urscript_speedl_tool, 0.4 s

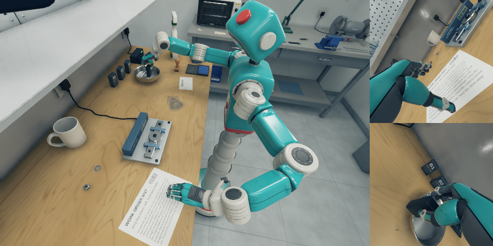R -160 456 791, 0 100 0, -99 0 16, 13, tips 10 18 82, 16 41 83, 4 41 83, -6 26 38, -14 26 35. L 23 498 183, -37 92 15, 85 40 -34, 63, tips 10 8 81, 14 -70 82, 2 -70 83, -9 -70 80, -18 -69 68. Camera 1550, 5 73 68, 100 -6 0

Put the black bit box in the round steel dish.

speedl(in_tool([-0.168, 0.053, 0.043, 0.01, 0.00, 0.38]), a=5) # right
rq_move(253) # right
set_thumb([0.000, 0.000, 0.000]) # right
set_index([0.000, 0.000, 0.000]) # right
set_middle([0.000, 0.000, 0.000]) # right
set_ring([0.000, 0.000, 0.000]) # right
set_little([0.000, 0.000, 0.000]) # right
speedl(in_tool([-0.001, -0.001, 0.000, 0.00, 0.00, 0.00]), a=5) # left
rq_move(0) # left
set_thumb([0.000, 0.000, 0.000]) # left
set_index([0.000, 0.000, 0.000]) # left
set_middle([0.000, 0.000, 0.000]) # left
set_ring([0.000, 0.000, 0.000]) # left
set_little([0.000, 0.000, 0.000]) # left
